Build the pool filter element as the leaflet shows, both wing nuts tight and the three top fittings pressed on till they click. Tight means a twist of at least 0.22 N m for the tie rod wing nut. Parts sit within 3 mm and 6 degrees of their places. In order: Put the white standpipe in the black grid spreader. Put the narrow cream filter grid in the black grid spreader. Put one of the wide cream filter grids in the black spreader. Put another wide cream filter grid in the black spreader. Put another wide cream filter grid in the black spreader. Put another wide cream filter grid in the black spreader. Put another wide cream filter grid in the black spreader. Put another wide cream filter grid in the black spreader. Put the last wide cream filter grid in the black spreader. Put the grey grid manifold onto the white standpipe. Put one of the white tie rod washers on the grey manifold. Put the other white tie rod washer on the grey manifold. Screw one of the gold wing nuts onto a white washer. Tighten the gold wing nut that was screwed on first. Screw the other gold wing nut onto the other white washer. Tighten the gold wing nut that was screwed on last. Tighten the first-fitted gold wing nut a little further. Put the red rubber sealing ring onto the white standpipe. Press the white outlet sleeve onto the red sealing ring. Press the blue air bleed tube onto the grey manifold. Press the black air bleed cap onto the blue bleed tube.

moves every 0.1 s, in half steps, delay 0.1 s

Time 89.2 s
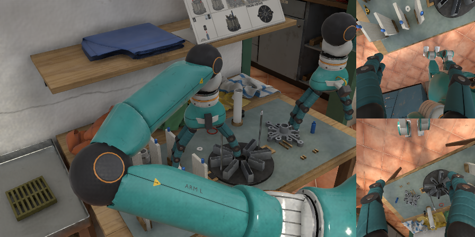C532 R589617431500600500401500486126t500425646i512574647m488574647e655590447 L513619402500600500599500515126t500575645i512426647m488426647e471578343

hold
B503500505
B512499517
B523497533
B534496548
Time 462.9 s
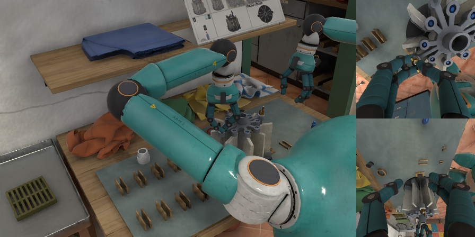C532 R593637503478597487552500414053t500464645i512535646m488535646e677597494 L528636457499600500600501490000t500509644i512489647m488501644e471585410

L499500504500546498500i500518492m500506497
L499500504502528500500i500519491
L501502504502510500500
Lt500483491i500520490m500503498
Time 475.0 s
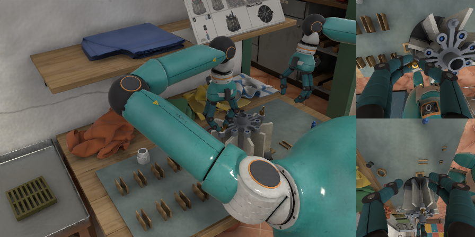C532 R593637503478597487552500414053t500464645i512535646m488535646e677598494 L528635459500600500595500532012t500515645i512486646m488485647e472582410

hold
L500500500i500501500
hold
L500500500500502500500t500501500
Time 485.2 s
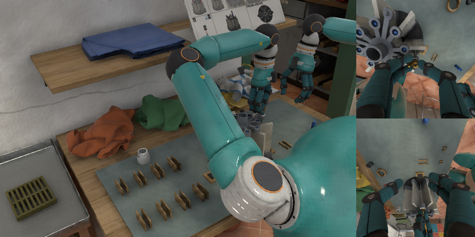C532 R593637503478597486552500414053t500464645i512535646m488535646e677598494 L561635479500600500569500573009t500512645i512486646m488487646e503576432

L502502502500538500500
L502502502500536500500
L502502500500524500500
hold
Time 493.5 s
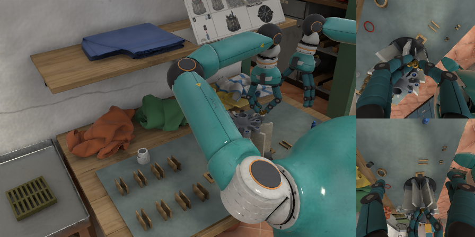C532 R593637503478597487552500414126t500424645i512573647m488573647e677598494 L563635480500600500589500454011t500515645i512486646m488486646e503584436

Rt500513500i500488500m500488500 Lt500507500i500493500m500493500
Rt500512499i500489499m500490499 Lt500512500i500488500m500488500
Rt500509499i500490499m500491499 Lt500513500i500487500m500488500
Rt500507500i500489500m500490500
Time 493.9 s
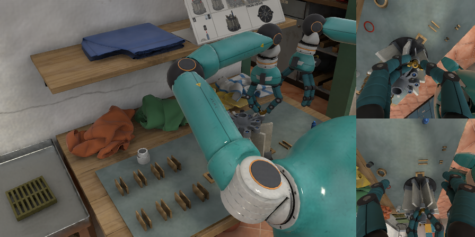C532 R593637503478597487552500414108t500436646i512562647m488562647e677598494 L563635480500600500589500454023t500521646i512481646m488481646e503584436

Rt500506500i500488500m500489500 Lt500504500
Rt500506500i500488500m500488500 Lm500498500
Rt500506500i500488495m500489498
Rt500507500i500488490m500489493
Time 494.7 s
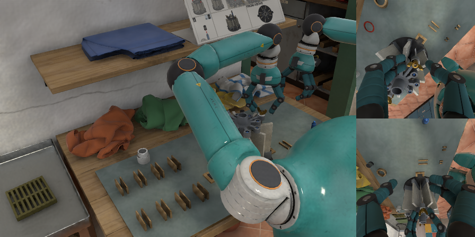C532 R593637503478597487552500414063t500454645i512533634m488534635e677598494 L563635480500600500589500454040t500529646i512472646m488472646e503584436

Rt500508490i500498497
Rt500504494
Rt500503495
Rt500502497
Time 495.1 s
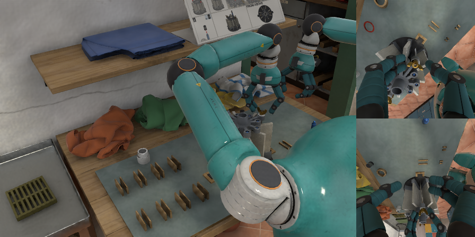C532 R593637503478597487552500414050t500465634i512532630m488532631e677598494 L563635480500600500589500454040t500529646i512472646m488472646e503584436

Rt500501502i500498500m500498499
Rt500499501i500500501m500500499 L498490500
Rt500501500i500499500 L498472502
Rt500501497i500501500m500501500 L496456499500494500500
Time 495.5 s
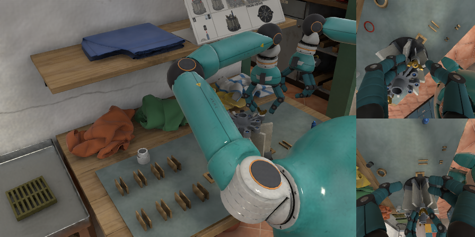C532 R593637503478597487552500414049t500466633i512531631m488531630e677598494 L563633480500600500589500454040t500529646i512472646m488472646e504583436

Rt500501497 L486448491500482500500
L479454486500472500500
L474474483500468500500e479476478
L471490482500464500500e474482477
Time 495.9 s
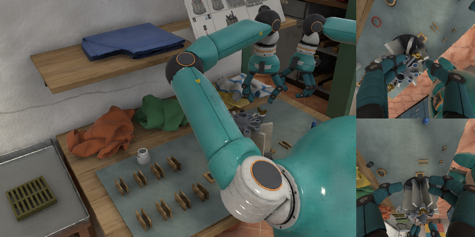C532 R593637503478597487552500414048t500467630i512532631m488532630e677597494 L560624478500600500595500468040t500529646i512472646m488472646e501578432

L469496482500462500500e472488477
L469498482500464500500e473492479
L470494484500464500500
L469496482500464500500
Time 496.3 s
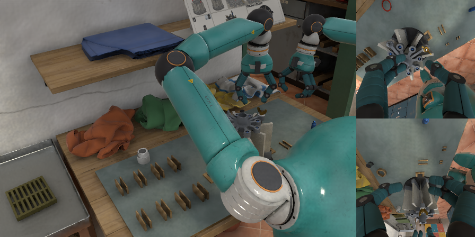C532 R593637503478597487552500414048t500467629i512532631m488532630e677598494 L554623475500600500600500491040t500529646i512472646m488472646e496576428

L469498482500464500500
L471496482500464500500
L471496482498462500500
L472496484498464500500
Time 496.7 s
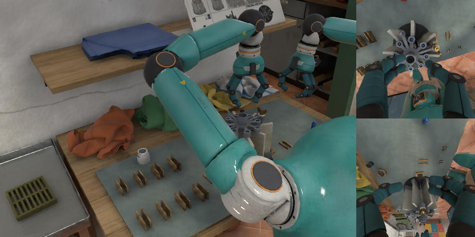C532 R593637503478597487552500414048t500467629i512532631m488532630e677598494 L547622471500600501598500519040t500529646i512472646m488472646e490574423

L469496482500464500500
L469496482500464500500
L471496482500464500500
L472496484500464500500e481486471
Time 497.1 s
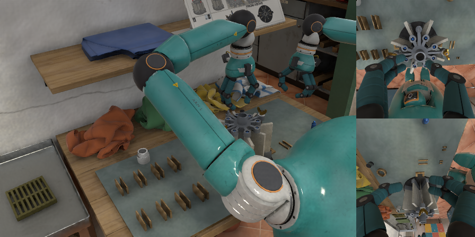C532 R593637503478597486552500414048t500467629i512532631m488532630e677598494 L540621466500600500588500548040t500529646i512472646m488472646e484572417

L470498484500464500500
R493504504502502500500 L469498482500464500500
R478510511503504497500 L469500482500462498500
R459514519507506496500 L467500483500464498500
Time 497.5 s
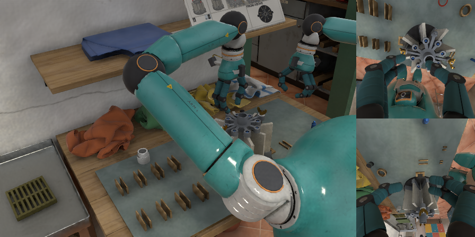C532 R592637503478597487551500414048t500467629i512532631m488532630e676598494 L535621463500600500574500568040t500529646i512472646m488472646e481571412

R441522528513508493500 L465504481499464496500
R432526534515510493500 L463506482499464496500
R428528534515512493500 L463508482499464494500
R430530534515512493500 L463510480501464494500
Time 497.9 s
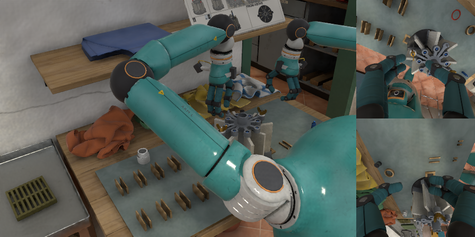C532 R579642510482598497545506411048t500467629i512532631m488532630e659602503 L526621459503600501549498587040t500529646i512472646m488472646e473572403

R430528534515510495500 L463510480501464494500
R428528534515510495500 L460510478501464494500e475504452
R429530532515510493500 L461510480500464492500
R429534524513508493500 L463508480501466494500
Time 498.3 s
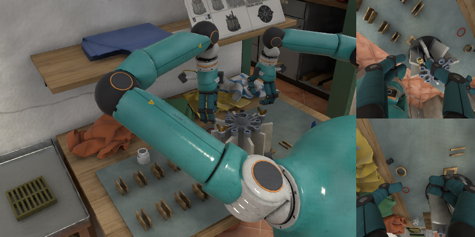C532 R565648517487599507539512409048t500467629i512532631m488532630e646605507 L519623455507600502527496596040t500529646i512472646m488472646e469573395

R427538514510506498500 L462510478501466494500
R429544503506504499500e431514501 L462510478501464494500
R431546493 L463510480501464494500
R432546488 L463512480498464492500
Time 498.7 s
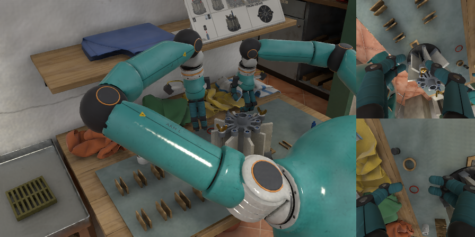C532 R550657520491599514535516408048t500467629i512532631m488532630e629609508 L511625450511599505500495600040t500529646i512472646m488472646e464576385

R432548490 L463514482498464492500
R436546490 L466518483500464492500
R444538490 L468524485500466490500
R456530493 L470528486499468488500
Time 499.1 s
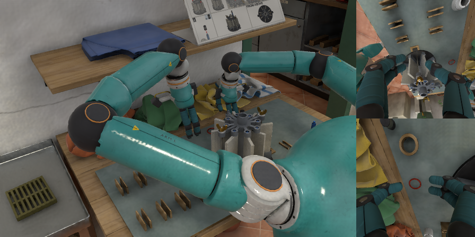C532 R535666518492599514535516408048t500467629i512532631m488532630e615614507 L503628446515598509473496596040t500529646i512472646m488472646e460579375

R466524495 L475530491500472490500
R481514496 L482526494500478492500e496508474
R492506500 L487518495501484494500
L493510495499490496500
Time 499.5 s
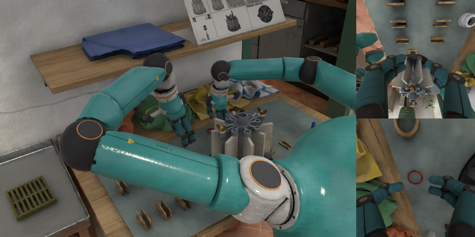C532 R528672517491599515535517408048t500467629i512532631m488532630e607617504 L497635444521597513451499587040t500529646i512472646m488472646e458583366

L498506498
hold
hold
L500500500
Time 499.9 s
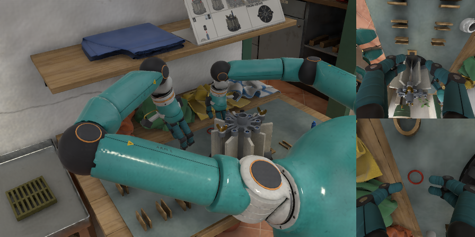C532 R528672517491599515535517408048t500467629i512532631m488532630e607617504 L497636444522597513449500586040t500529646i512472646m488472646e458583366

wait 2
R498504500498500498500
R497510503493500497500
R493518504490500494500
R491524504488500492500
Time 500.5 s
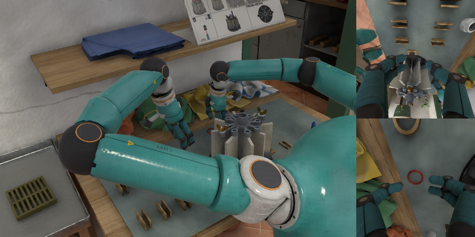C532 R527673517492599512535514408048t500467629i512532631m488532630e606617504 L497636444522597513449500586040t500529646i512472646m488472646e458583366

R491524504486500493500
R491522506486500493500
R493516504490500494500
R496512501495500495500
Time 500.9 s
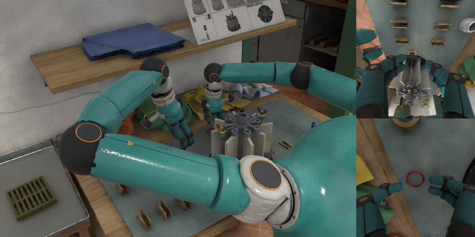C532 R525678518499600501536502407048t500467629i512532631m488532630e599621501 L497636444522597513449500586040t500529646i512472646m488472646e458583366

R498512500
R500514500
R500512502
R500510502
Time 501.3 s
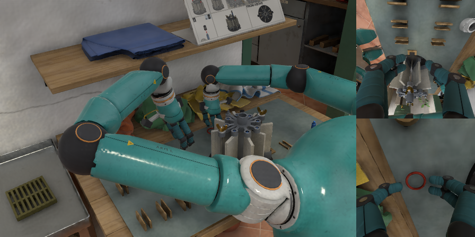C532 R525681518500600500536500407048t500467629i512532631m488532630e597622500 L497636444522597513449500586040t500529646i512472646m488472646e458583366

R500508500
R500506498
R500504498
hold
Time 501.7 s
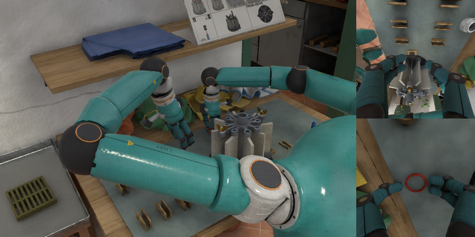C532 R525682518500600500536500407048t500467629i512532630m488532630e597622500 L497636444522597513449500586040t500529646i512472646m488472646e458583366

R500502500
hold
Rm500501501
hold
Rt500504500i500496501m500496501
hold
Rt500504500i500495500m500495500
Rt500506500i500495500m500495500
Ri500495500m500495500
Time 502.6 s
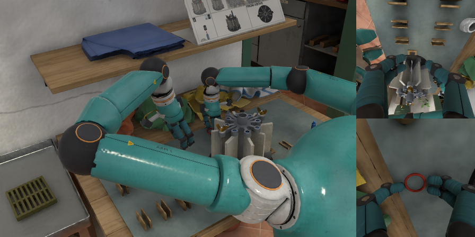C532 R525682518500600500536500407041t500470629i512529631m488529631e597622500 L497636444522597513449500586040t500529646i512472646m488472646e458583366

Ri500495500m500495500
Rt500498500i500500501m500495500
Rt500499500i500499500m500499500
Rt500502499i500498499m500498499
Rm500499499
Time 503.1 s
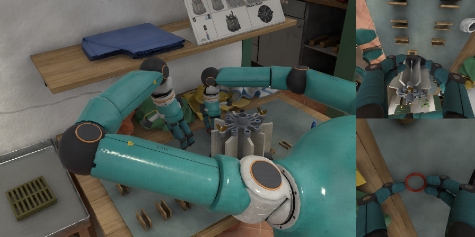C532 R525682518500600500536500407036t500472630i512526631m488524631e597622500 L497636444522597513449500586040t500529646i512472646m488472646e458583366

Rt500504499i500497499m500498499
hold
hold
Rm500497499
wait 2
R500496502
R500490502
R500484500t500502499
R500482498m500498500
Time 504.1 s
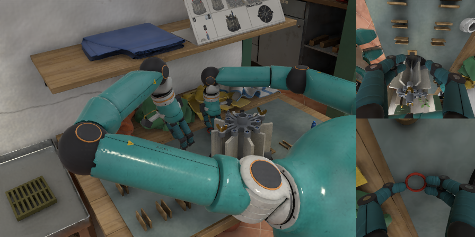C532 R525681518500600500536500407035t500473629i512526630m488524630e597622500 L497636444522597513449500586040t500529646i512472646m488472646e458583366

R500482500
R500482500i500498500
hold
R500496500
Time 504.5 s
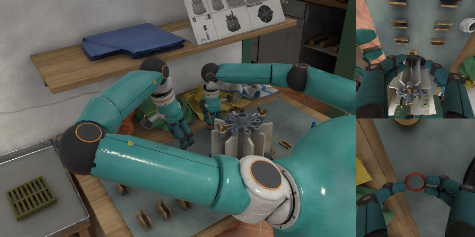C532 R525678518500600500536500407035t500473629i512526630m488524631e598620500 L497636444522597513449500586040t500529646i512472646m488472646e458583366

hold
hold
R510486500505500503500e519486510
R520472500510500506500
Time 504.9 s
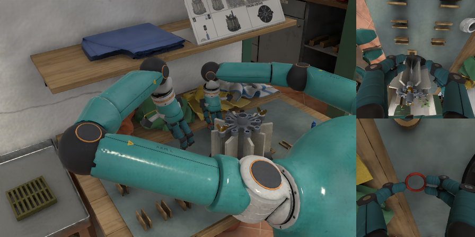C532 R525677518500600501536501407035t500473629i512526631m488524631e598620500 L497636444522597513449500586040t500529646i512472646m488472646e458583366

R533454501514500509500
R539444502517500511500
R538434498514500509500
R532432495510498506500
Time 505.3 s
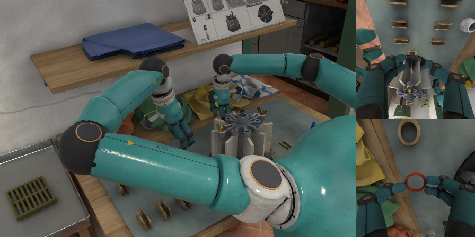C532 R532666519493599512535514408035t500473629i512526631m488524631e609615505 L497636444522597513449500586040t500529646i512472646m488472646e458583366

R526430490
R524428487500498500500
R522430487500498498500e514458499
R520428487500498498500
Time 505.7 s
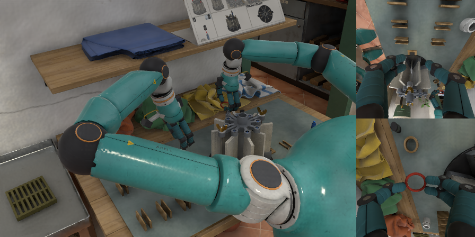C532 R538651516490598515537517409035t500473629i512526631m488524631e617608507 L497636444522597513449500586040t500529646i512472646m488472646e458583366

R518428482500496498500
R519428475498496498500
R514440460495496497500
R508454445495496495500e496460491 Le500500500
